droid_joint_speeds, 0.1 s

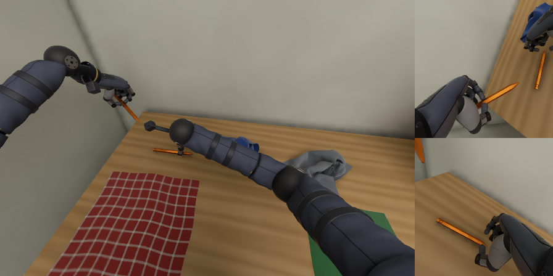R joints 57 1 -66 84 19 -89 78, 578 98 54, 2 17 -99, 99 -16 0, 14, tips 17 27 106, 17 68 108, 7 44 75, -10 40 66, -21 39 59. L joints 79 50 -64 75 83 -67 -26, 673 317 195, 15 15 -98, -72 70 0, 1, tips 18 -34 106, 18 -57 108, 6 -43 68, -10 -41 60, -21 -40 55. Torso joints 644. Base. Head 0 45. Camera 131 0 558, 71 0 -71, 0 -100 0

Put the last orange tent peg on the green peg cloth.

[0.08, -0.25, -0.19, -0.50, 0.00, 0.29, 0.10, 0.85, 0.000, 0.000, 0.000, 0.000, 0.000, 0.000, 0.000, 0.000, 0.000, 0.000, 0.000, 0.000, 0.000, 0.000, 0.000, 0.01, 0.11, 0.01, 0.07, -0.02, -0.02, 0.09, 1.00, 0.000, 0.000, 0.000, 0.000, 0.000, 0.000, 0.000, 0.000, 0.000, 0.000, 0.000, 0.000, 0.000, 0.000, 0.000, 0.002, 0.000, 0.000, 0.00, 0.00, 0.00]
